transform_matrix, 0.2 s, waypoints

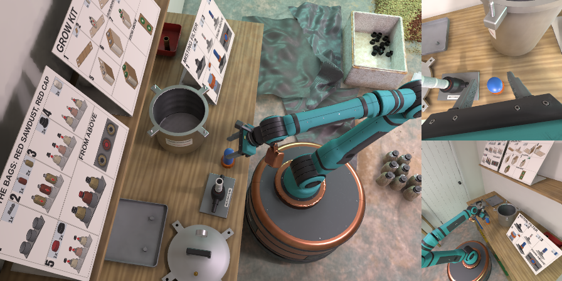R 376 236 141, 57 26 -77, 42 -91 0, 66. Base. Camera 136 876 1546, 20 -40 -89, -87 -49 2
matrix: 0.703 0.418 0.575 0.376 0.324 -0.908 0.264 0.236 0.633 0.001 -0.774 0.141; gripper: 0.066
base: 0.000 0.000 0.000

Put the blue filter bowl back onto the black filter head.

matrix: 0.708 0.420 0.567 0.376 0.326 -0.907 0.265 0.237 0.626 -0.003 -0.780 0.079
base: 0.000 -0.001 0.001
